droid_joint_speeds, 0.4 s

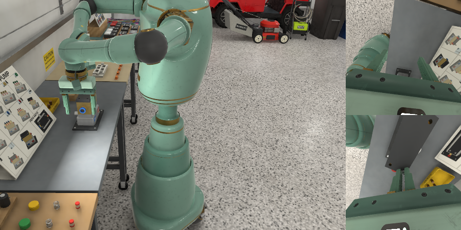R joints 94 18 -111 103 -117 83 -55, 395 -42 1011, 0 1 -100, 89 46 0, 8. L joints 105 66 -113 115 -118 92 -81, 398 328 1070, 0 0 -100, 98 -21 0, 77. Torso joints 442. Base. Camera 331 1276 1567, -24 -84 -49, -97 25 4

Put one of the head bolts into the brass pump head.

[-0.14, 0.05, 0.17, 0.00, -0.18, 0.19, 1.44, 0.93, 0.00, 0.00, 0.00, 0.00, 0.00, 0.00, 0.00, 0.30, 0.000, 0.000, 0.000, 0.000]
